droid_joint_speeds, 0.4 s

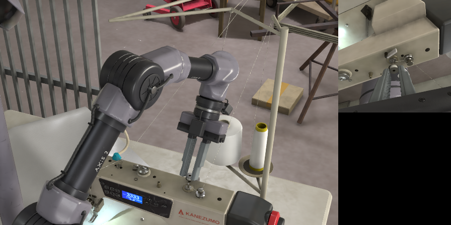R joints -27 40 78 -43 114 133, 405 166 270, -42 -32 -85, 60 -80 0, 19. Torso joints 126. Camera -38 -756 1182, 32 75 -58, 92 -39 0

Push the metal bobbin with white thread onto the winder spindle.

[0.01, -0.02, 0.11, 0.06, -0.13, 0.07, 1.00, 0.000]
